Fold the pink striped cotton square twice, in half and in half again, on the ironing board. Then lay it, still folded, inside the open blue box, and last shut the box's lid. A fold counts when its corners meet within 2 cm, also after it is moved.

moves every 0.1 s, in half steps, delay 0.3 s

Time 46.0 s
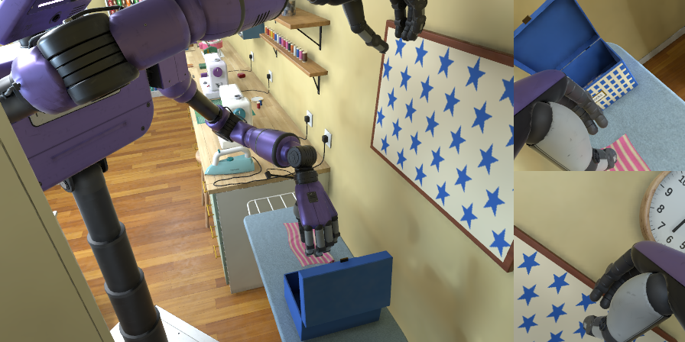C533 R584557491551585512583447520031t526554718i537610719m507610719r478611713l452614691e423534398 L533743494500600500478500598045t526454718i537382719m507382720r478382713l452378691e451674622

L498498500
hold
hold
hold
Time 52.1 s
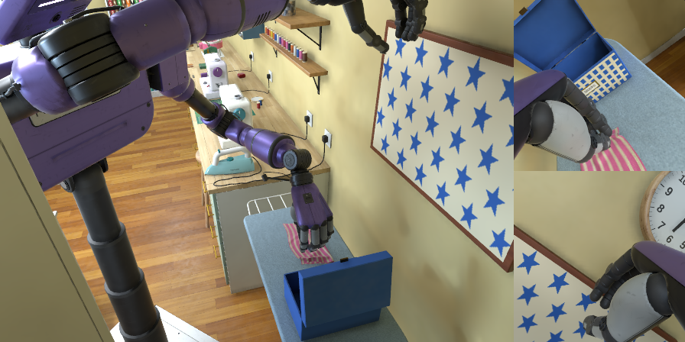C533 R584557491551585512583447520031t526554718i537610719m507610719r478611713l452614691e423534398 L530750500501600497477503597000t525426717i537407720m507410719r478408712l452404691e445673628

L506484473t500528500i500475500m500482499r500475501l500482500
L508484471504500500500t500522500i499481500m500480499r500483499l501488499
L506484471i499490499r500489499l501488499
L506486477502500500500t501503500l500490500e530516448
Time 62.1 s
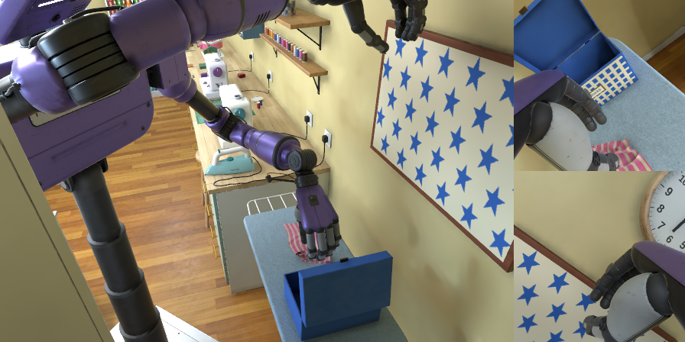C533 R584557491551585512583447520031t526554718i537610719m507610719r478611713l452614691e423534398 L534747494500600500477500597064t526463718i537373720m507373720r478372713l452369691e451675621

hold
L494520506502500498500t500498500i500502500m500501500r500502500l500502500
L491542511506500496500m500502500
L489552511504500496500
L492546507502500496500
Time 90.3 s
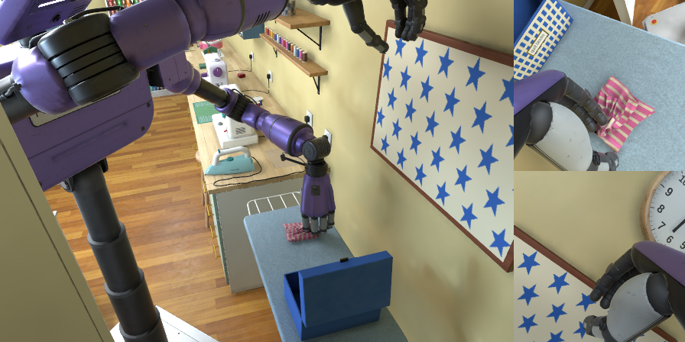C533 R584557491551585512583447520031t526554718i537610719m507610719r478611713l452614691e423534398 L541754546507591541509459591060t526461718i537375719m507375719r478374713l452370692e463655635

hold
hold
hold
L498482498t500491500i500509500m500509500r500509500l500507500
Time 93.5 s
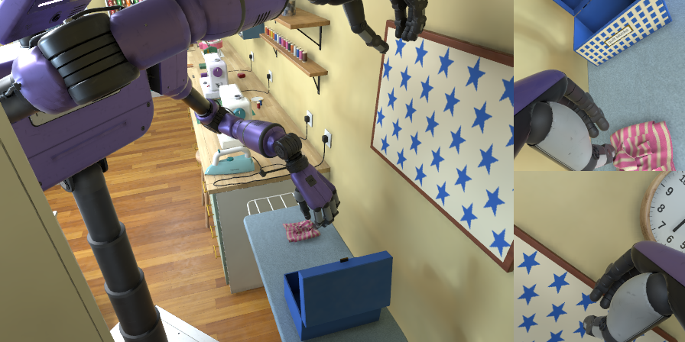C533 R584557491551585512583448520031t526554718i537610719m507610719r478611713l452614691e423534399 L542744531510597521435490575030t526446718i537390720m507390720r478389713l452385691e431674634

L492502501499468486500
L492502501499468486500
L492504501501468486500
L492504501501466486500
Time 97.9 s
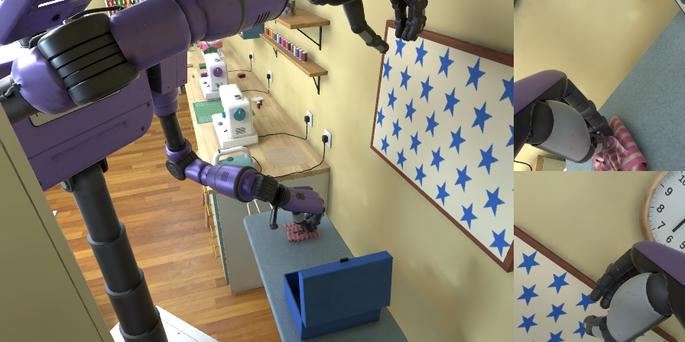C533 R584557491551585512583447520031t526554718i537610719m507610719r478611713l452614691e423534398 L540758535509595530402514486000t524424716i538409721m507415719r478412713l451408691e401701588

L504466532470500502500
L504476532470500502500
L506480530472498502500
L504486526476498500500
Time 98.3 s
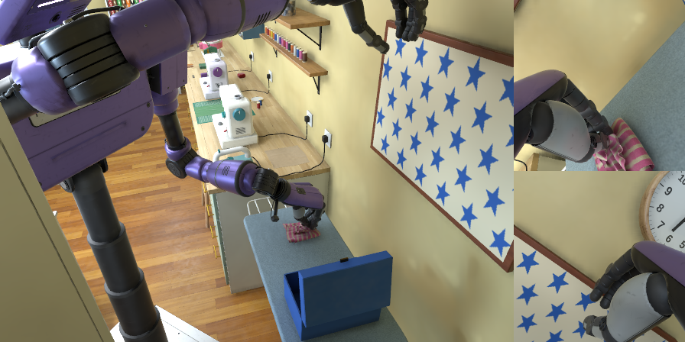C533 R584557491551585512583447520031t526554718i537610719m507610719r478611713l452614691e423534398 L540753538507599515402510483000t524423716i539409721m507412719r478412713l451408691e399699595

L501490516488498499500
hold
hold
hold
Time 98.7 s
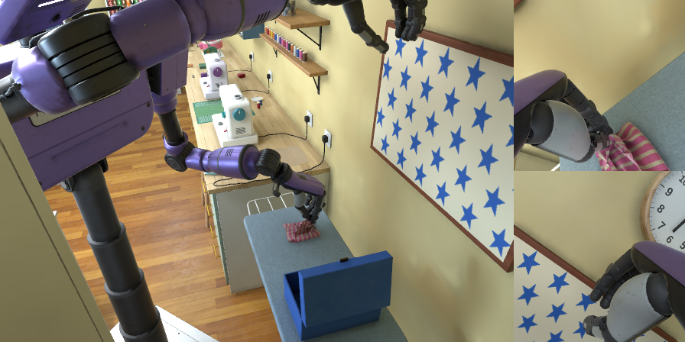C533 R584557491551585512583447520031t526554718i537610719m507610719r478611713l452614691e423534398 L541750542505600497402505482000t524423716i539409721m507412719r478412713l451408691e396697602

L498500500
hold
L498500502
hold
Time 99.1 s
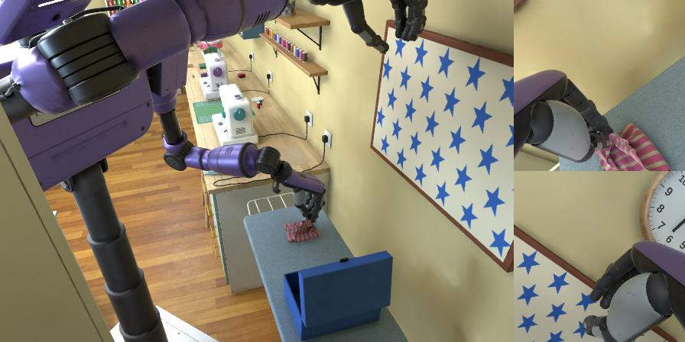C533 R584557490551585512583447520031t526554718i537610719m507610719r478611713l452614691e423534398 L541750542506600498402506482000t524423716i539409721m507412719r478412713l451408691e396697601

hold
hold
hold
hold
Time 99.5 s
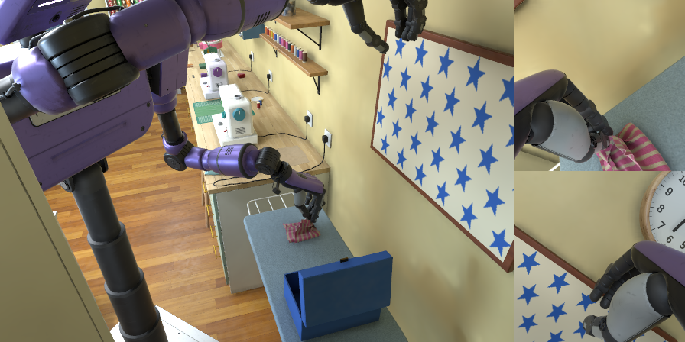C533 R584557491551585512583447520031t526554718i537610719m507610719r478611713l452614691e423534398 L542750542506600498402506481000t524422716i539408721m507412719r478412713l451408691e396697601

hold
hold
hold
hold
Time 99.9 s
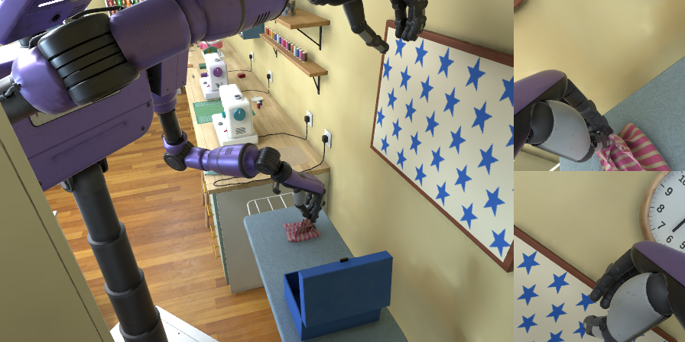C533 R584557491551585512583447520031t526554718i537610719m507610719r478611713l452614691e423534398 L542750542506600498402506481000t524422716i539408721m507412719r478412713l451408691e396697601

hold
hold
hold
hold
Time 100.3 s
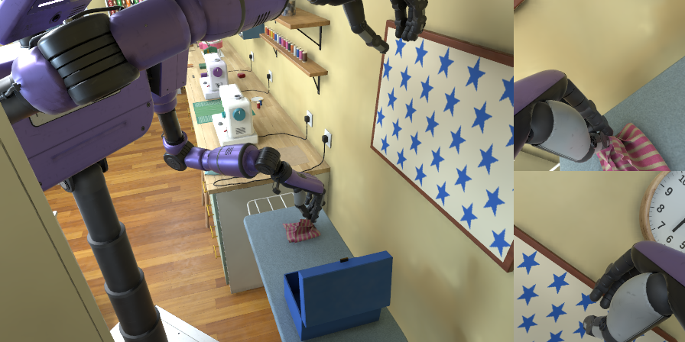C533 R584557491551585512583447520031t526554718i537610719m507610719r478611713l452614691e423534398 L542750542506600498402506481000t524422716i539408721m507412719r478412713l451408691e396697601

hold
hold
hold
hold
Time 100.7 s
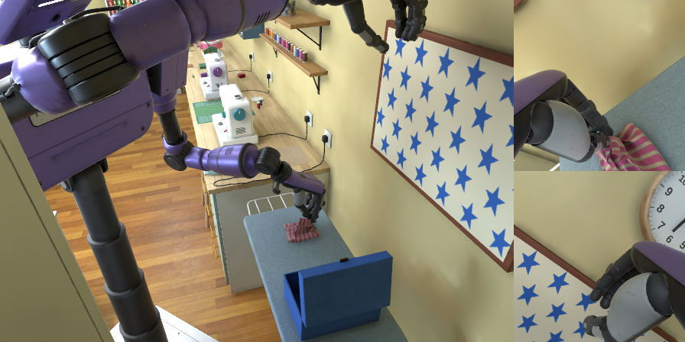C533 R584557491551585512583447520031t526554718i537610719m507610719r478611713l452614691e423534398 L542750542506600498402506481000t524422716i539408721m507412719r478412713l451408691e396697601

hold
hold
hold
hold
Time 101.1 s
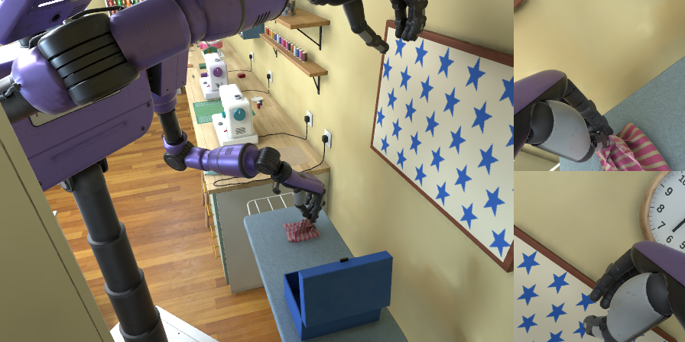C533 R584557491551585512583447520031t526554718i537610719m507610719r478611713l452614691e423534398 L542750542506600498402506481000t524422716i539408721m507412719r478412713l451408691e396697601

hold
hold
hold
hold
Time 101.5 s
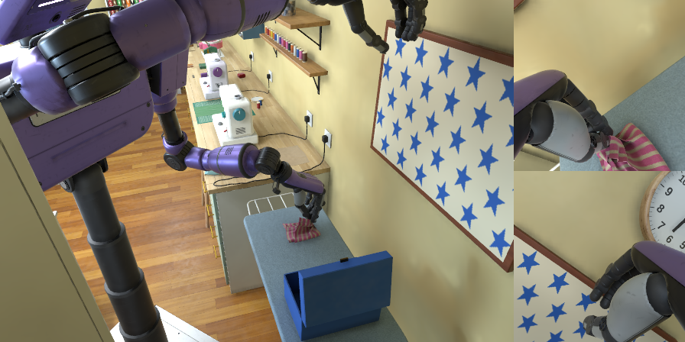C533 R584557491551585512583447520031t526554718i537610719m507610719r478611713l452614691e423534398 L542750542506600498402506481000t524422716i539408721m507412719r478412713l451408691e396697601

hold
hold
hold
hold
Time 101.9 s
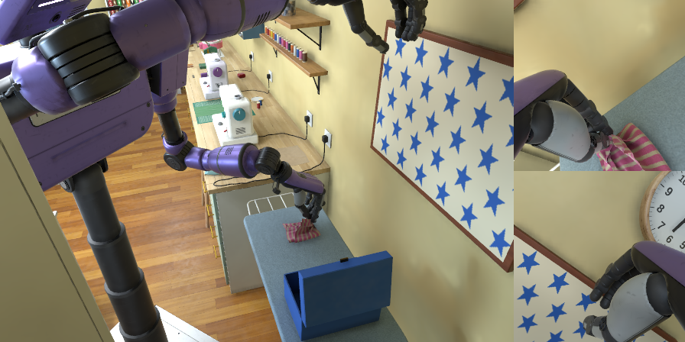C533 R584557491551585512583447520031t526554718i537610719m507610719r478611713l452614691e423534398 L542750542506600498402506481000t524422716i539408721m507412719r478412713l451408691e396697601

hold
hold
hold
hold
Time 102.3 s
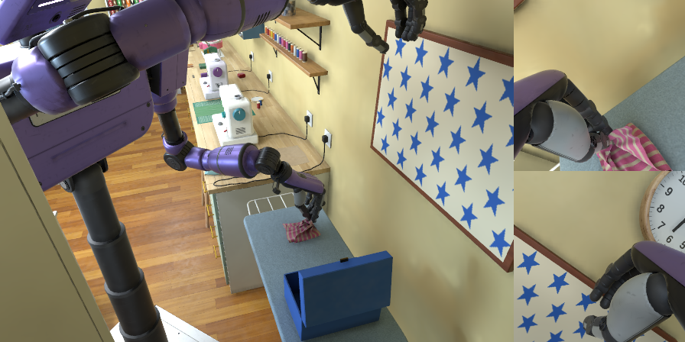C533 R584557491551585512583447520031t526554718i537610719m507610719r478611713l452614691e423534398 L542750542506600498402506481000t524422716i539408721m507412719r478412713l451408691e396697601

hold
hold
hold
hold
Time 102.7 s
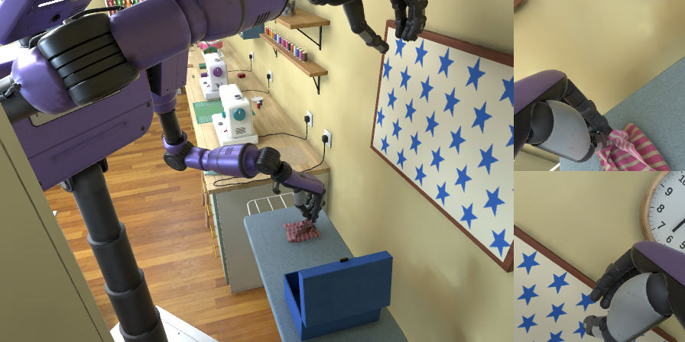C533 R584557491551585512583447520031t526554718i537610719m507610719r478611713l452614691e423534398 L542750542506600498402506481000t524422716i539408721m507412719r478412713l451408691e396697601

hold
hold
hold
L504502522492504497500
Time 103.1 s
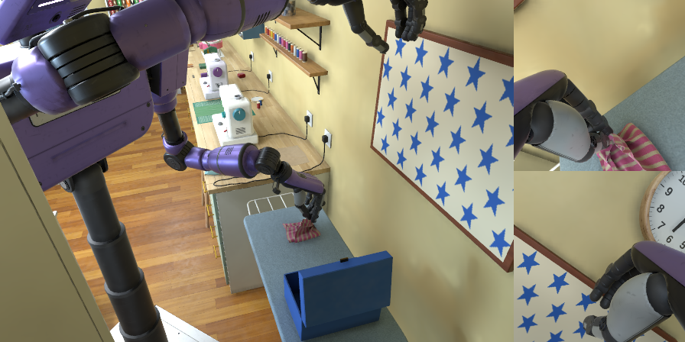C533 R584557491551585512583447520031t526554718i537610719m507610719r478611713l452614691e423534398 L542750542506600498402506481000t524422716i539408721m507412719r478412713l451408691e396697601

L509506541481508493500
L512510553477512494500
L512510553479512494500
L510510545481510493500
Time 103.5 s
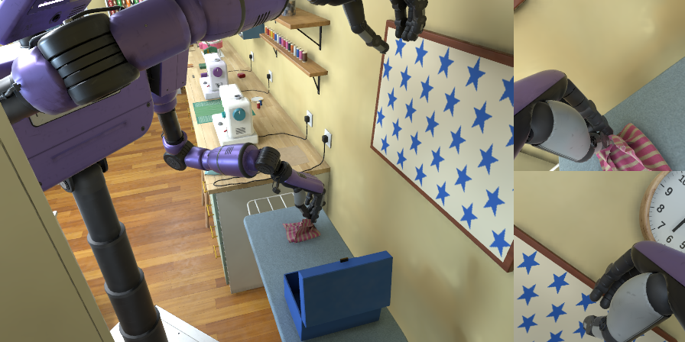C533 R584557490551585512583447520031t526554718i537610719m507610719r478611713l452614691e423534398 L543750544507600495402506483000t524422716i539408721m507412719r478412713l452408691e394695607

L507512536485508493500
L502506524492504495500
hold
hold
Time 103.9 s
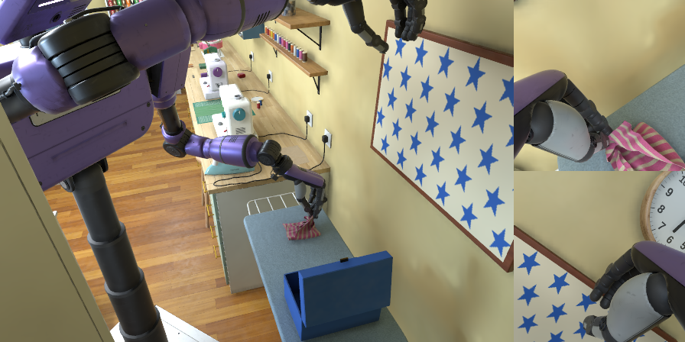C533 R584557491551585512583447520031t526554718i537610719m507610719r478611713l452614691e423534398 L546753553509597479401507492000t524422716i539409721m507412719r478412713l452408691e392687623

hold
L498500500
hold
hold
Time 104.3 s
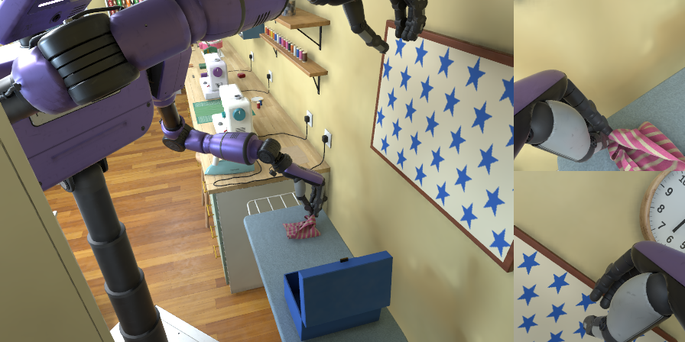C533 R584557491551585512583447520031t526554718i537610719m507610719r478611713l452614691e423534398 L546753555510597476401509493000t524422716i539409721m507412719r478412713l452408691e391686624

hold
hold
hold
hold
hold
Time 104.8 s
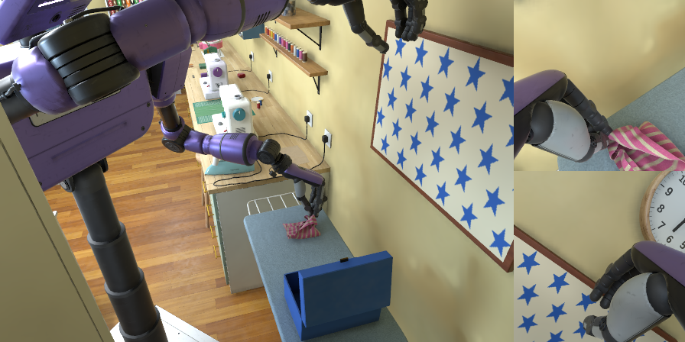C533 R584557491551585512583447520031t526554718i537610719m507610719r478611713l452614691e423534398 L546753555510597476401509493000t524422716i539409721m507412719r478412713l452408691e391686624

hold
hold
hold
hold
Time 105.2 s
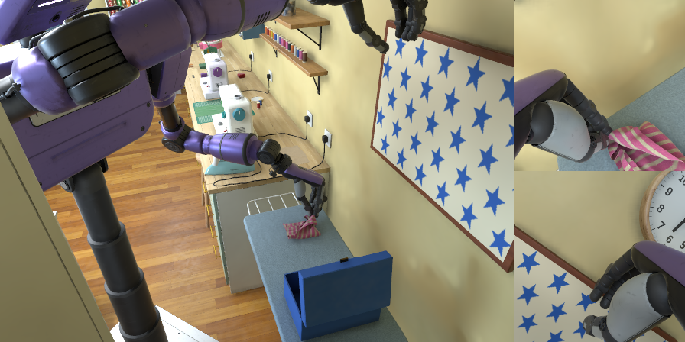C533 R584557491551585512583447520031t526554718i537610719m507610719r478611713l452614691e423534398 L546753555510597476401509493000t524422715i539409721m507412719r478412713l452408691e391686624

L487496493504512496500
L477494486508524493500
L473494486509530491500
L473496486507530491500e538464551
L473498490507530491500e542462553
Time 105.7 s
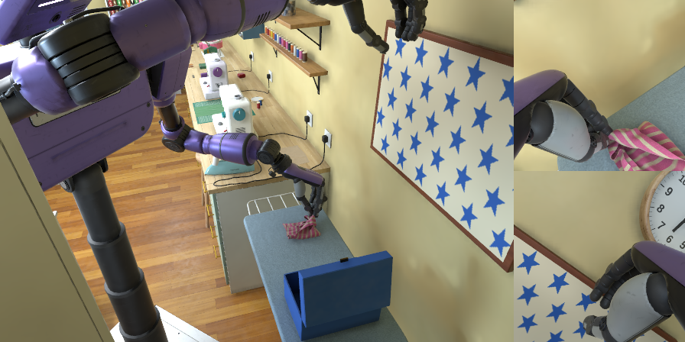C533 R584557491551585512583447520031t526554718i537610719m507610719r478611713l452614691e423534398 L544753553511597479401511502000t524422715i539409721m507412720r478412713l452408691e391683628

L475500490505530492500e548460552
L477504492503530492500e554456552
L477502494504530494500e560454550
L477502494504526494500e562456543
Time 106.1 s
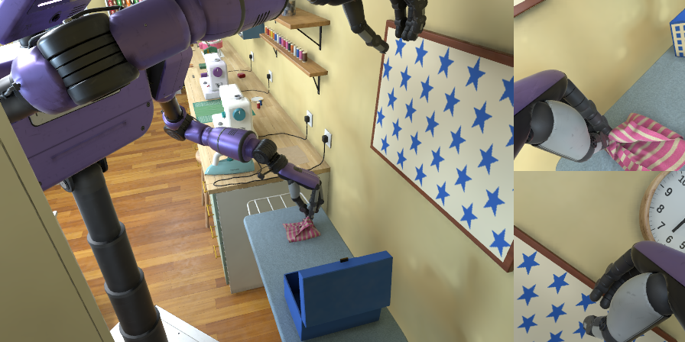C533 R584557491551585512583447520031t526554718i537610719m507610719r478611713l452614691e423534398 L540753551513598483404517523000t524421715i539408721m507412720r478412713l452408691e394673641

L482500495502522496500e559464534
L488500497500514498500e549482516
Le538498501
hold
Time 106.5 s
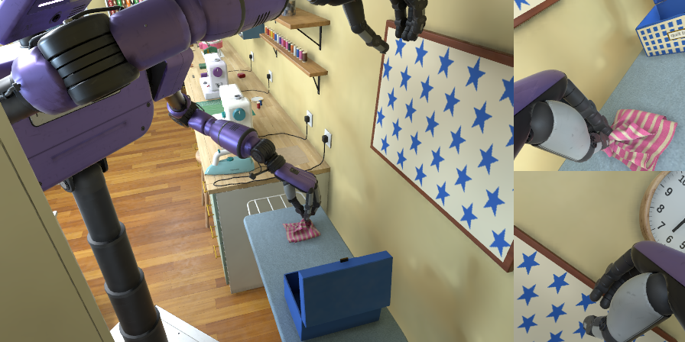C533 R584557491551585512583447520031t526554718i537610719m507610719r478611713l452614691e423534398 L536753549515598485412521543000t524422715i539408721m507412720r478412713l452408691e400663652

hold
hold
hold
hold
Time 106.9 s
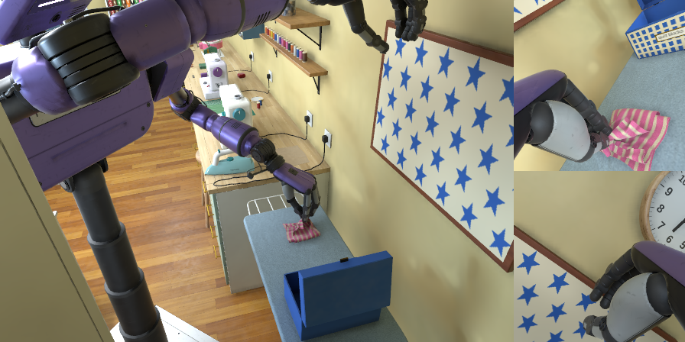C533 R584557491551585512583447520031t526554718i537610719m507610719r478611713l452614691e423534398 L535753549515597484414521547000t524422715i539408721m507412720r478412713l452408691e401661654

L514500503
L528500504
L532502504
L525506506
L512504505
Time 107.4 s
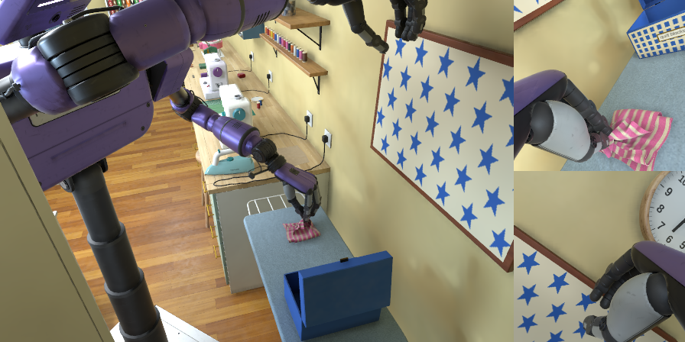C533 R583557491551585512583447520031t526554718i537610719m507610719r478611713l452614691e423534398 L538754549515597484414521547000t524422715i539408721m507412720r478412713l452408691e404661654

hold
hold
hold
hold
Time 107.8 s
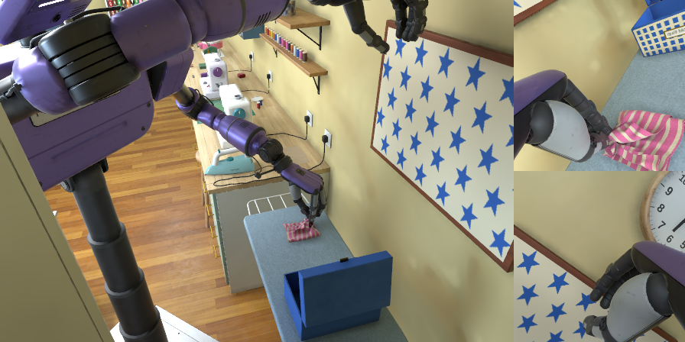C533 R584557491551585512583447520031t526554718i537610719m507610719r478611713l452614691e423534398 L542755549514598484414521547000t524422715i539408721m507411720r478412713l452408691e409660654

hold
hold
Lt506478491i497518493m501507496r500498500l500498500
Lt504499497i499502497m500491500r500487501l499489501
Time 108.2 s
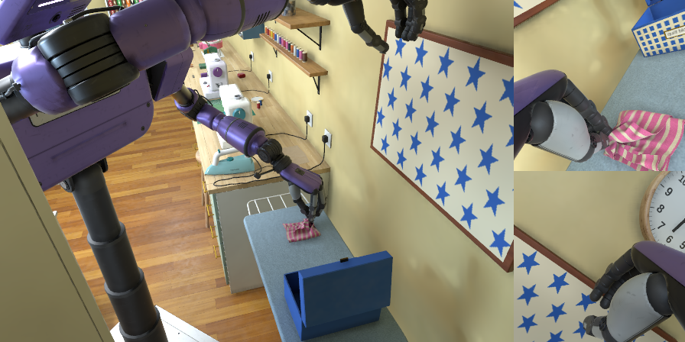C533 R584557491551585512583447520031t526554718i537610719m507610719r478611713l452614691e423534398 L542755550515598484414521547000t524422715i539408721m507411720r478412713l452408691e408660654

Lt503520502i498485499m500483501r500478501l499477501
Lt503531503i498478499m500480501r500474501l502483500
Lt502531503i498479500m500484499r500484499l501487499
Lt500514501m500488499l501491499
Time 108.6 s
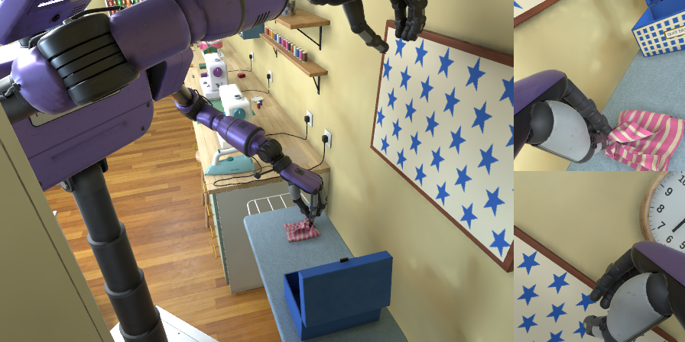C533 R584557491551585512583447520031t526554718i537610719m507610719r478611713l452614691e423534398 L542755549515597484414521547006t526432716i537401719m507399720r478394714l451391692e408660654

Li500496500
Lt500499500l500496500
hold
hold
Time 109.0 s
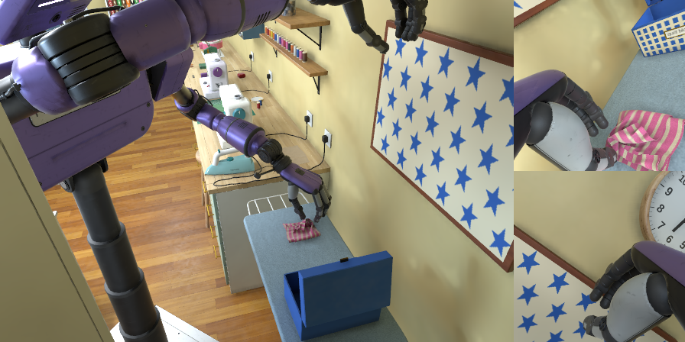C533 R584557491551585512583447520031t526554718i537610719m507610719r478611713l452614691e423534398 L542755550515597484414521547043t527453718i536384720m507384719r478383712l452380691e408660654

hold
hold
L496488500
L498474498
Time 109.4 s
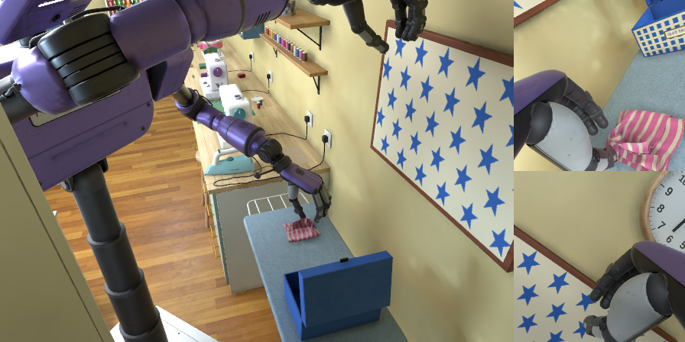C533 R584557491551585512583447520031t526554718i537610719m507610719r478611713l452614691e423534398 L542755550515597484414521547043t527453718i537384720m507383719r478383712l452379691e408660654

L498464498502504500500
L496462498504512502500
L494466502506518504500e591442531
L492478507509524507500e598436529
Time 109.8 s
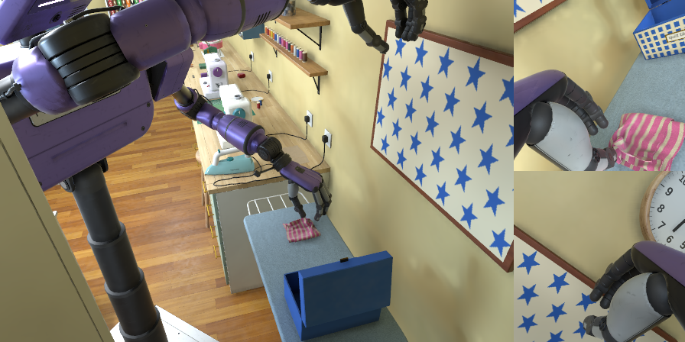C533 R584557491551585512583447520031t526554718i537610719m507610719r478611713l452614691e423534398 L542750549515598484415521548043t527453718i537384720m507383719r478383712l452379691e409658655

L489488509511528507500e604432522
L490488507508528505500
L490488507508524505500
L491488509508522505500
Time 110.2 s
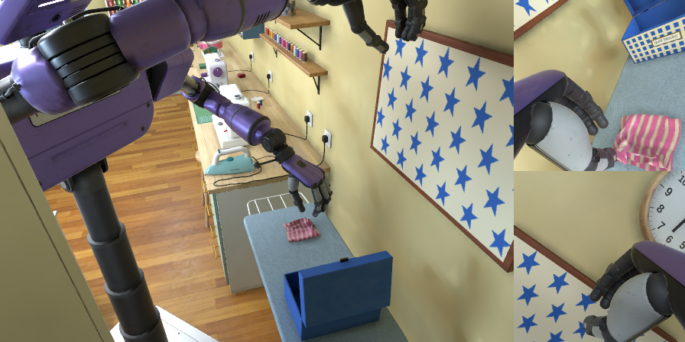C533 R584557491551585512583447520031t526554718i537610719m507610719r478611713l452614691e423534398 L541745550510599489424515563043t527453718i537384720m507383719r478383712l452379691e422643664

L488490507506520506500
L490490507504516506500
L491492509504514506500e571460486
L491492509504512504500e559470485
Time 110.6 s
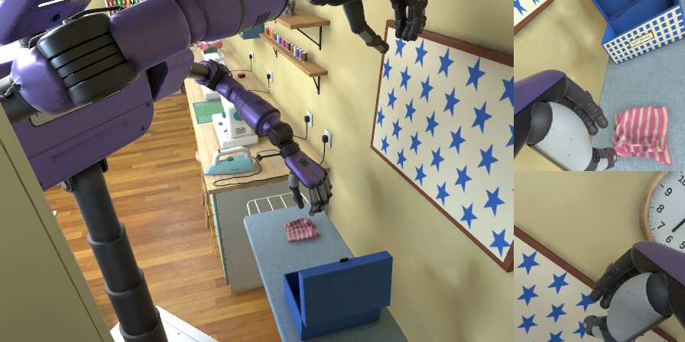C533 R584557491551585512583447520031t526554718i537610719m507610719r478611713l452614691e423534398 L539743551505600494436508576043t527453718i537384720m507383719r478383712l452379691e439624668

L492494507504508502500
L494496506
hold
hold
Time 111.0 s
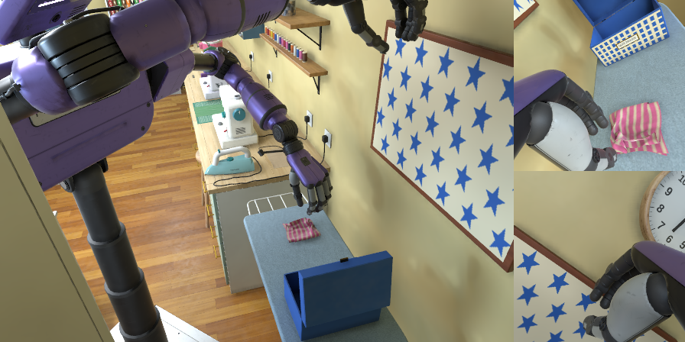C533 R584557491551585512583447520031t526554718i537610719m507610719r478611713l452614691e423534398 L538742552503600497443504582043t527453718i537384720m507383719r478383712l452379691e449614668

hold
hold
L494496504
L494494504
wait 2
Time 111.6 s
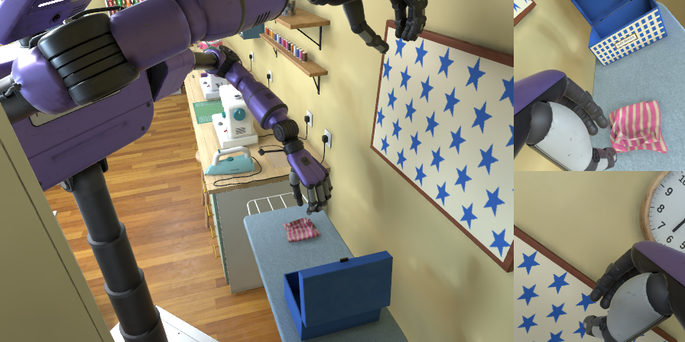C533 R584557491551585512583447520031t526554718i537610719m507610719r478611713l452614691e423534398 L538742552502600497443504582043t527453718i537384720m507383719r478383712l452379691e449613668

hold
hold
L496500504498492500500
L498504504498484500500
L498506502500476498500
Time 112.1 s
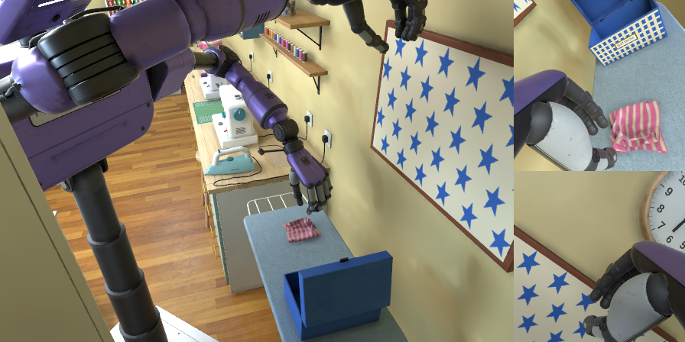C533 R584557491551585512583447520031t526554718i537610719m507610719r478611713l452614691e423534398 L538742552502600497443504582043t527453718i537384720m507383719r478383712l452379691e449613668

L504506500500472496500
L504508500498470496500
L504508500498468496500
L506508500500468496500
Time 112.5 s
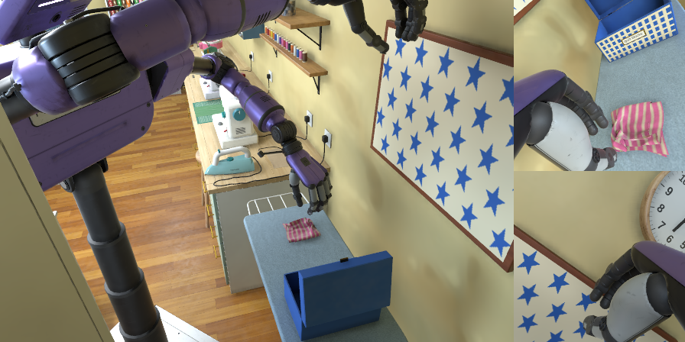C533 R584557491551585512583448520031t526554718i537610719m507610719r478611713l452614691e423534398 L538743553502600497432504573043t527453718i537384720m507383719r478383712l452379691e436630667

L504510500500468496500
L506508498500468496500
L504510500502468496500
L504510498502470496500
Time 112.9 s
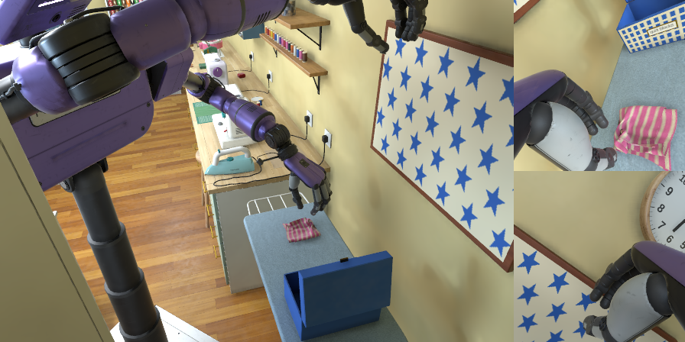C533 R584557491551585512583448520031t526554718i537610719m507610719r478611713l452614691e423534399 L540745553505600497416506554043t527453718i537384720m507383719r478383712l452379691e420651659

L504510498500472496500
L504510500500472498500
L504510500502474498500
L502512498502478498500
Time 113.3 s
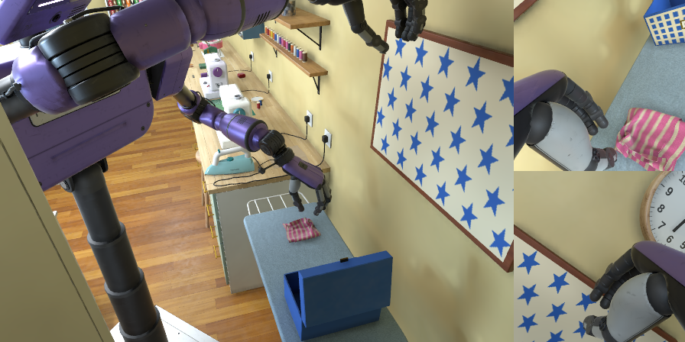C533 R584557491551585512583448520031t526554718i537610719m507610719r478611713l452614691e423534399 L542748553507600497406508532043t527453718i537384720m507383719r478383712l452379691e408669646

L502516498502482498500
L502526500502486498500
L502536500500488498500e516534451
L500536502500492500500
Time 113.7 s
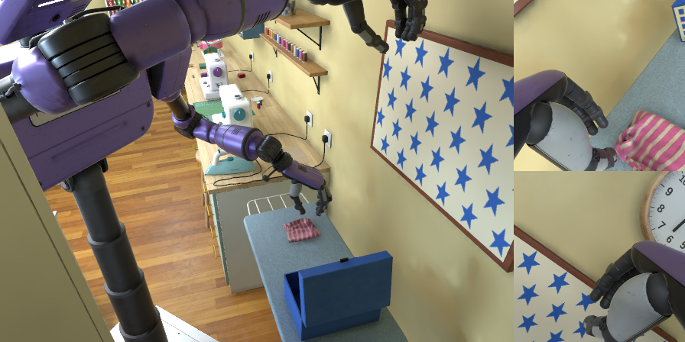C533 R584557491551585512583448520031t526554718i537610719m507610719r478611713l452614691e423534398 L543750553509600498401509513043t527453718i537384720m507383719r478383712l452379691e402679634

L500526502
L500514506500506500500
L501504512500514498500
L501502518500518498500
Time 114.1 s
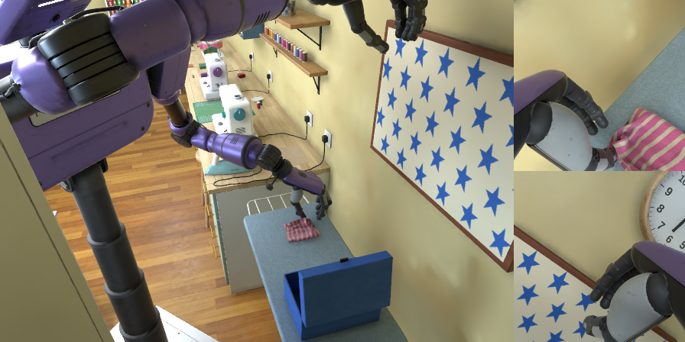C533 R584557491551585512583447520031t526554718i537610719m507610719r478611713l452614691e423534398 L544758553509600499400509505043t527453718i537384720m507383719r478383712l452379691e401683628

L503502516500520500500
L507502513500520500500t499500500
L509500511498518498500t498500500
L509500511498518498500
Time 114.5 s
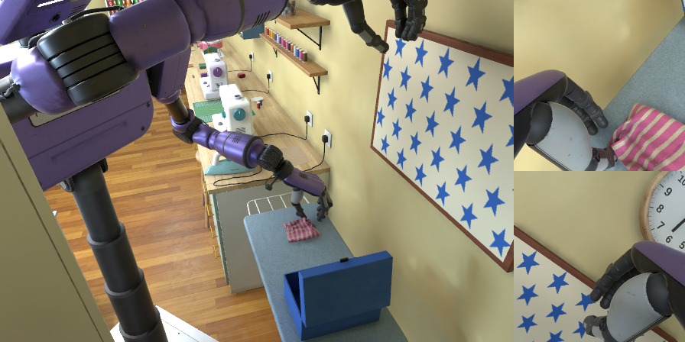C533 R583557491551585512583447520031t526554718i537610719m507610719r478611713l452614691e423534398 L545759554509600499402509516043t528452717i537384720m507383719r478383712l452379691e405677637

L511502509498518498500t498500500
L511502509500516498500
L511500509500512498500
L507500508498508498500
